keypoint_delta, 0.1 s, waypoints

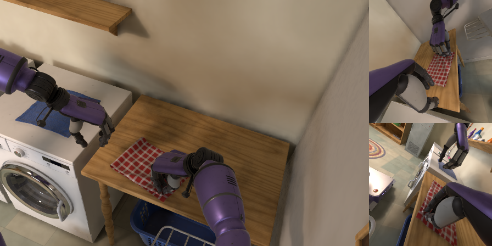R 25 1186 782, -2 100 1, -82 -2 58, 0, tips 28 75 214, 36 100 219, 7 98 218, -22 96 213, -48 99 191. L -297 1067 921, 0 100 0, -97 0 -24, 47, tips 26 -46 217, 37 -118 219, 7 -118 219, -22 -120 213, -48 -123 191. Camera 1222, 7 70 71, 100 -9 0

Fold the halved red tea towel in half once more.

R497506494498500500498499501t501514495i499488496m500497499r500500500l500501500 L501499501504500500496500497t500500500l500500500
